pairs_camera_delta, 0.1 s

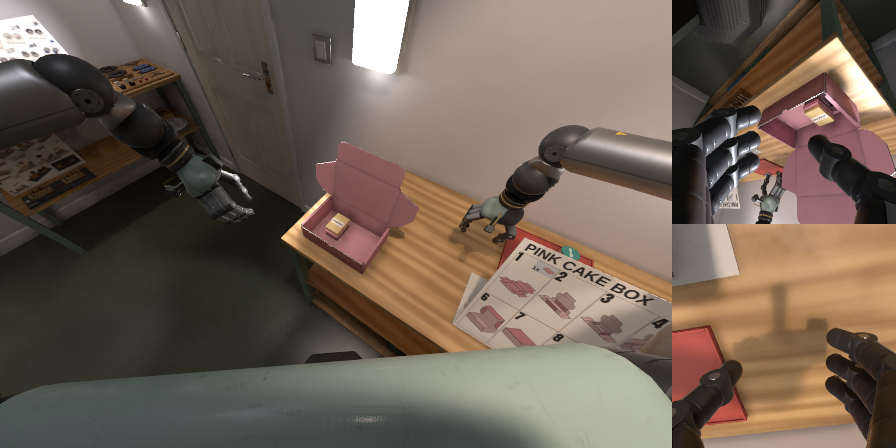R 445 22 682, 6 53 85, -76 -52 38, 70, tips 0 -45 145, 23 43 147, 0 43 147, -23 43 147. L -225 -45 540, 50 54 68, -8 -75 65, 39, tips 0 30 145, 23 -28 147, 0 -28 146, -23 -28 146. Base. Head -4 54. Camera 1502, 0 -59 -81

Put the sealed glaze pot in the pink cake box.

R: position x=+52 y=-7 z=+7 rotation rx=+1.2 ry=+1.3 rz=+0.1 grip=+1 thumb thumb_x=+0 thumb_y=+0 thumb_z=+0 middle middle_x=+0 middle_y=+0 middle_z=+0 ring ring_x=+0 ring_y=+0 ring_z=+0 | L: position x=+0 y=+0 z=+0 grip=+1 thumb thumb_x=+0 thumb_y=+0 thumb_z=+0 index index_x=+0 index_y=+0 index_z=+0 middle middle_x=+0 middle_y=+0 middle_z=+0 ring ring_x=+0 ring_y=+0 ring_z=+0 | base forward=+0 left=+0 turn_left=+0.0
